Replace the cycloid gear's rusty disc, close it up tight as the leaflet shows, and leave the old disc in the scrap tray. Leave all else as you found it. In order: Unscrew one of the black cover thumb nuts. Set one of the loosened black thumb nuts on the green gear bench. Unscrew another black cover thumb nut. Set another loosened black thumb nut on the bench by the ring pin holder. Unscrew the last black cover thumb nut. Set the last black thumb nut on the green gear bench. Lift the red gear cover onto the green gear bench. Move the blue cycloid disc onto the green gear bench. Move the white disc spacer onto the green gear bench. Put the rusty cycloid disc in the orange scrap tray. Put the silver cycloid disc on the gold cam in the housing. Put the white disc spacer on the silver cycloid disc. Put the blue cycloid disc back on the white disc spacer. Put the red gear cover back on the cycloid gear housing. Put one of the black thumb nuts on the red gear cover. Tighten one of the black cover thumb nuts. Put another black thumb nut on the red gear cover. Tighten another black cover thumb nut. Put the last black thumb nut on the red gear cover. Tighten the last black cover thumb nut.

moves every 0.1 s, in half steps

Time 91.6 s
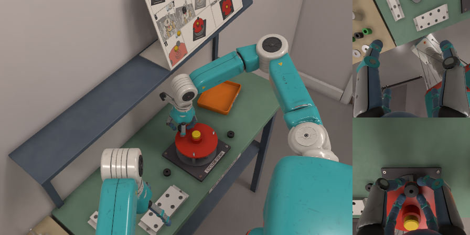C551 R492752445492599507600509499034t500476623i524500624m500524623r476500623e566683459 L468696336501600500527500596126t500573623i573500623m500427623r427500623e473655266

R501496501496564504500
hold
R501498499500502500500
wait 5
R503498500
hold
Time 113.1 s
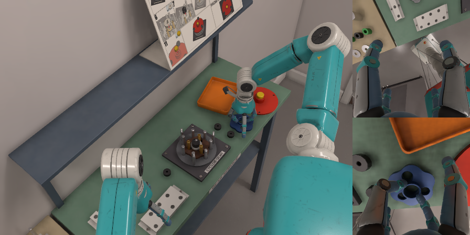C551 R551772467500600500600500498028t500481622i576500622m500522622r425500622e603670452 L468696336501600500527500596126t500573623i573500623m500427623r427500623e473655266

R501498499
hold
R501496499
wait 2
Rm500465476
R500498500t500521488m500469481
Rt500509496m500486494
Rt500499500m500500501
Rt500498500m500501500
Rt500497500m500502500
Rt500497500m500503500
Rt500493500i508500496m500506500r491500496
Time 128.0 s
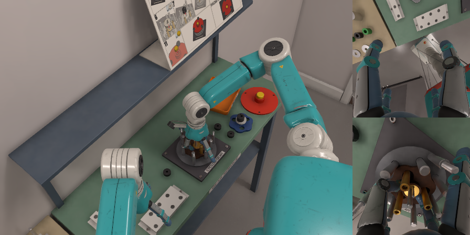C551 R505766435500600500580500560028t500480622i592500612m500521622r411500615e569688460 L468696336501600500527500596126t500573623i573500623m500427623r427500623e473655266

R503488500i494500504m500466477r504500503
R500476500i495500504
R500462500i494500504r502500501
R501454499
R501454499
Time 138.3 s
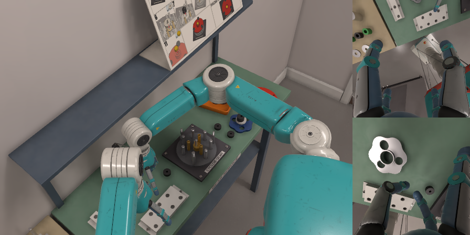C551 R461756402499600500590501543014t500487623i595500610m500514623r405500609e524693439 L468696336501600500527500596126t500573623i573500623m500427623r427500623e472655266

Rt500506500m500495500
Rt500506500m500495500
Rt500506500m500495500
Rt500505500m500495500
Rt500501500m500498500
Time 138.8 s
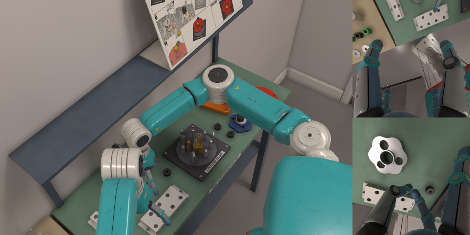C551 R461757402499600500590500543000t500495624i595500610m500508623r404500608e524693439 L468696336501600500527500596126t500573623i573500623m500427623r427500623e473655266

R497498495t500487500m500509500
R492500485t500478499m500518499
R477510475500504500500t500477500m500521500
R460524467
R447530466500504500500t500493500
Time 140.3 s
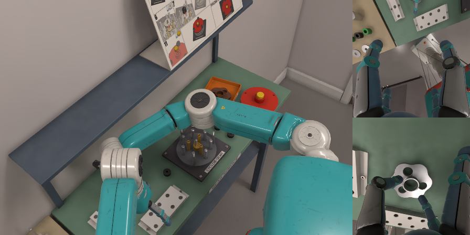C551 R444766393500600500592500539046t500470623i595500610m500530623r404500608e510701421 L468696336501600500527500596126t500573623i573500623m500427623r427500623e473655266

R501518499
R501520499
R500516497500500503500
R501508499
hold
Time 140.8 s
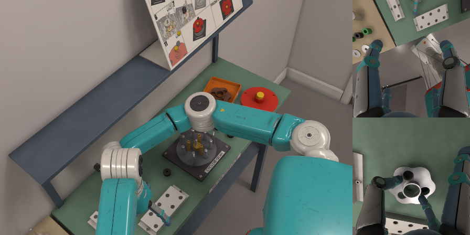C551 R444771393499600500592501538046t500470623i595500610m500529623r404500608e510703420 L468696336501600500527500596126t500573623i573500623m500427623r427500623e473655266

hold
Rt500505500m500496500
Rm500495500
R503502500t500505500
Rt500506500m500495500
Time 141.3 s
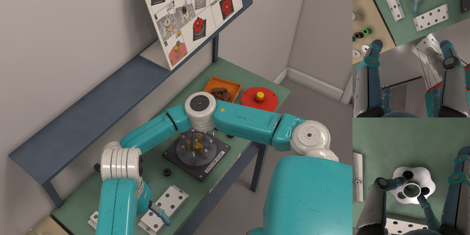C551 R444771393499600500592501538038t500475623i595500610m500526623r404500608e510703421 L468696336501600500527500596126t500573623i573500623m500427623r427500623e473655266

Rm500500501
Rt500505500
Rt500502500m500499500
Rt500506497i500500499m500490496r501500501
R503502500i499500501r502500502
R503500500t500506497
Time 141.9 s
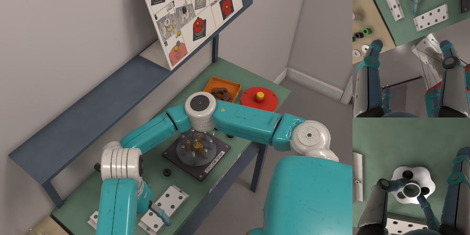C551 R444771393499600500592501538034t500478623i594500610m500526623r404500609e510703421 L468696336501600500527500596126t500573623i573500623m500427623r427500623e473655266

R503492500t500507497i499500500m500489496r502500502
R513474506t500508497i499500501m500487496r502500502
R528454514500498500500t500508497m500488496r502500502
R554444529500494500500t500507497i496500503r502500502
R573442541500492500500t500505499i498500501m500493498
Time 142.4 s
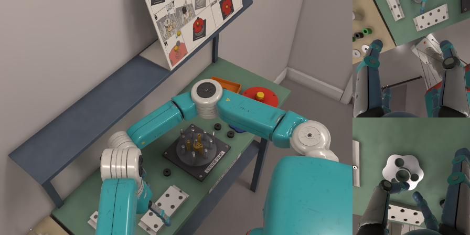C551 R450763396499600500592501540013t500486620i592500612m500513619r407500612e515698429 L468696336501600500527500596126t500573623i573500623m500427623r427500623e473655266

R581448547500492500500t500497503i504500496m500505504r497500497
R553468531499494499500t500498504m500504505
Rt500499503m500503504
Rt500503501m500498501
Rt500505500m500495500
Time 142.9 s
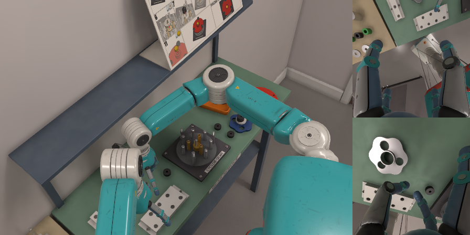C551 R461757403500600500590500544015t500486623i596500609m500515623r405500609e524694439 L468696336501600500527500596126t500573623i573500623m500427623r427500623e473655266

Rt500505500m500495500r499500499
Rt500505500m500495500
Rt500505500m500495500
Rt500505500m500495500
Rt500502500m500499500
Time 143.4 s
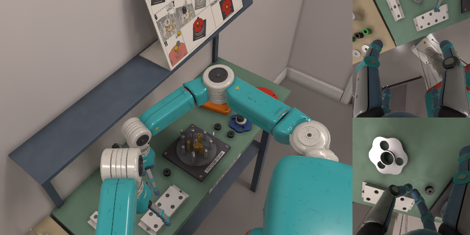C551 R461757403500600499590500544000t500494623i596500608m500508624r404500608e524694439 L468696336501600500527500596126t500573623i573500623m500427623r427500623e473655266

R495502490t500488500m500510500
R483510477500502500500t500478500m500519500
R458522466500504500500t500478500m500521500
R434534460501506501500
R434536466501506501500
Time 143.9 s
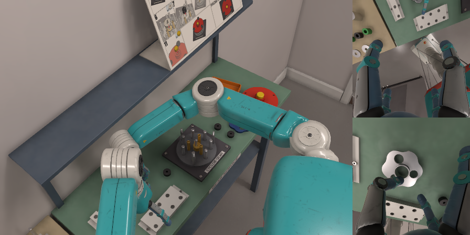C551 R450763395500600500591500541042t500472624i596500608m500528623r404500608e516698430 L468696336501600500527500596126t500573623i573500623m500427623r427500623e473655266

R452528479
R474516490500502500500
hold
hold
hold
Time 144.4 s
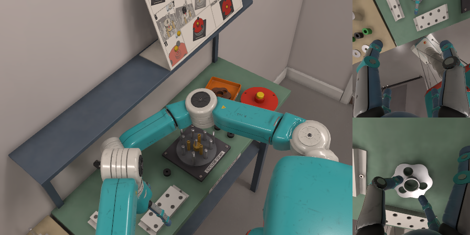C551 R445766393500600500592500540046t500471624i596500608m500530623r404500608e511701422 L468696336501600500527500596126t500573623i573500623m500427623r427500623e473655266

R501506501500500503500
R501516499
R501518499
R501516499500502500500
R503510500
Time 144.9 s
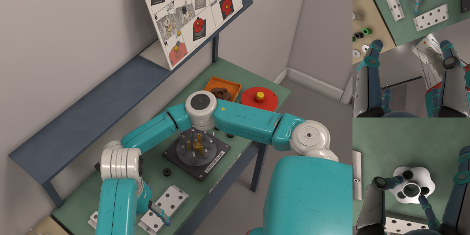C551 R445771393499600500592501539046t500471624i596500608m500530623r404500608e511703422 L468696336501600500527500596126t500573623i573500623m500427623r427500623e473655266

hold
hold
Rt500506500m500495500
hold
Rt500506500
Rt500506500m500495500
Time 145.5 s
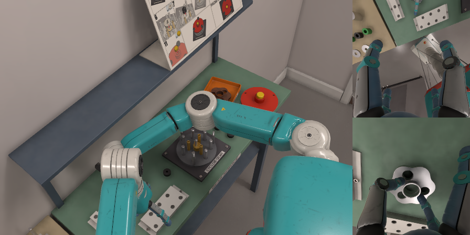C551 R445771393499600500592501539037t500476624i596500608m500526623r404500608e511703422 L468696336501600500527500596126t500573623i573500623m500427623r427500623e473655266

Rt500506500m500498500
Rt500506500m500500499
Rt500506497i500500501m500491497r501500501
Rt500508496i498500502m500488496r503500502
Rt500509496i497500503m500486496r503500503
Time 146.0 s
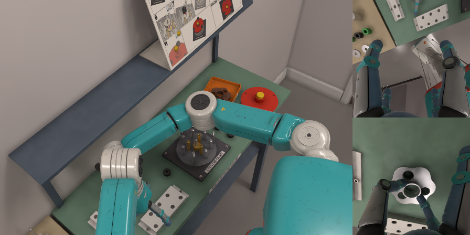C551 R445771393499600500592501539030t500480623i595500609m500523623r405500610e511703422 L468696336501600500527500596126t500573623i573500623m500427623r427500623e473655266

Rt500510496i495500504m500487495r504500503
Rt500511495i495500504m500486494r503500503
Rt500512495i495500504m500485494r505500504
Rt500513494i495500504m500484493r504500503
Ri496500503m500483493r504500503
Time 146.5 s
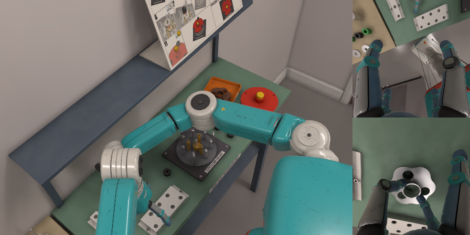C551 R445771393499600500592501539029t500480623i589500615m500523623r411500614e511703422 L468696336501600500527500596126t500573623i573500623m500427623r427500623e473655266

Rt500514493m500481491r504500503
hold
Rt500516492i499500501m500479490r503500502
Ri498500501m500478489
Rt500517491i499500501m500477488
R503498500t500518491i500500499m500476488r501500501
R503496500t500519490i499500500m500475486r502500501
R503494500i500500499m500473486r501500501
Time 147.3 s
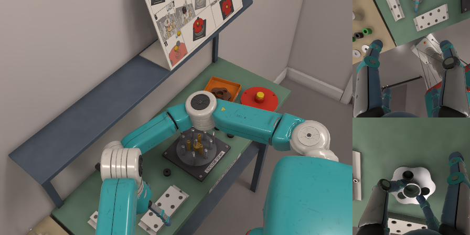C551 R445771393500600500592501539029t500480623i585500617m500522622r416500618e511703422 L468696336501600500527500596126t500573623i573500623m500427623r427500623e473655266

R501492501t500520489i497500502m500472485
Rt500521488i497500502m500471483r501500500
R500488500t500522488r499500499
R501488499t500522487i497500502m500469481r499500499
Rt500523486m500468480r502500501
hold
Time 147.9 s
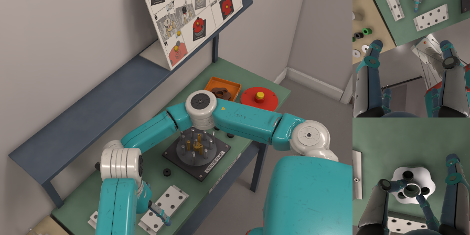C551 R445770393500600500592500539028t500481623i582500619m500522622r416500617e511703422 L468696337501600500527500596126t500573623i573500623m500427623r427500623e473655266

Rt500524485i498500501m500466478r504500502
Rt500525485m500465477r503500502
R506484502t500525484i498500501m500464475r503500502
R513468506500498500500
R532454515500496500500t500527483i497500501m500463473
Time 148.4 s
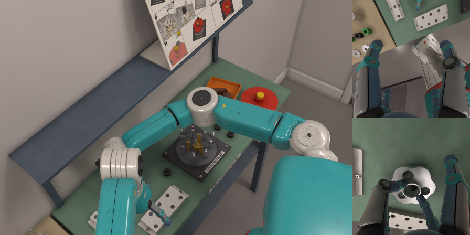C551 R447766395500600500592500540028t500481623i579500620m500522622r421500620e512701424 L468696337501600500527500596126t500573623i573500623m500427623r427500623e473655266

R557440529500494500500t500527482m500462472
R576436543500492500500t500528482m500461471
R585442551500490500500
R590452555500490500500i499500501r501500500
R590456555500490500500
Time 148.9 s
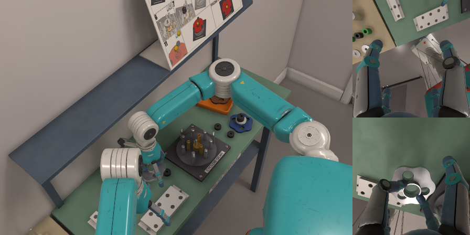C551 R468753408499600500588501547028t500481622i577500621m500522622r422500621e529692443 L468696337501600500527500596126t500573623i573500623m500427623r427500623e473655266

R590460558500490500500
R590464561500488497500m500461470r502500501
R592470562500488497500
R589476562500490500500
R589486565500492500500
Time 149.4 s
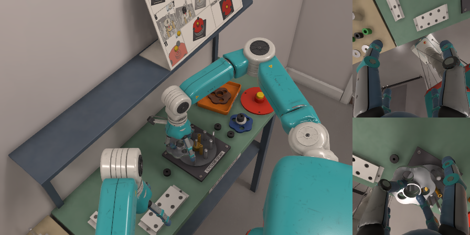C551 R493746425499600500583501556028t500481622i576500622m500522622r424500622e555684456 L468696337501600500527500596126t500573623i573500623m500427623r427500623e473655266

R585496564500492500500
R568510552501494499500
R543522533500496497500
R519520514
R506506505500498500500
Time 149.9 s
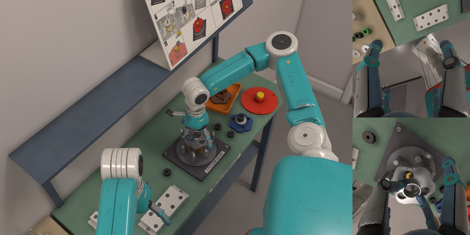C551 R505751435500600500581500559028t500481622i576500622m500522622r424500622e573681459 L468696337501600500527500596126t500573623i573500623m500427623r427500623e473655266

hold
hold
hold
R501498499500502500500
R501500496
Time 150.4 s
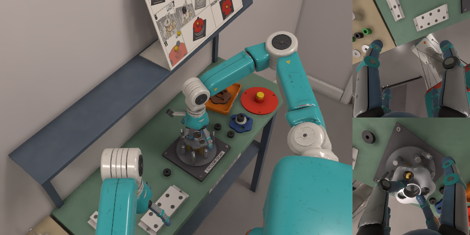C551 R505751435500600500581500559028t500481622i576500622m500522622r424500622e573681459 L468696337501600500527500596126t500573623i573500623m500427623r427500623e473655266

R501502496500502500500
R503504497
R501506499
R501506499
R501506499
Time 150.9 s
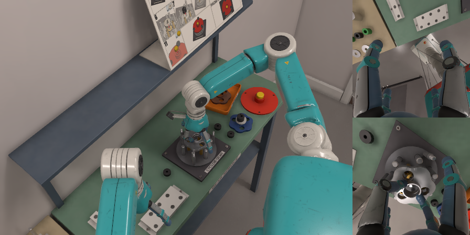C551 R505754435500600500581500559028t500481622i576500622m500522622r424500622e572683459 L468696337501600500527500596126t500573623i573500623m500427623r427500623e473655266

R503506500
R501506501
R501506499
R501506499
R501506499e496496499
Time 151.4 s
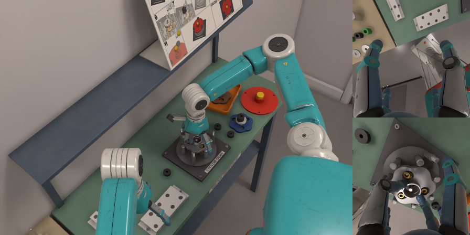C551 R505757435500600500581500559028t500481622i576500622m500522622r424500622e571684459 L468696337501600500527500596126t500573623i573500623m500427623r427500623e473655266

R503504500
R501504499
R501506499
R500506500
R503506500
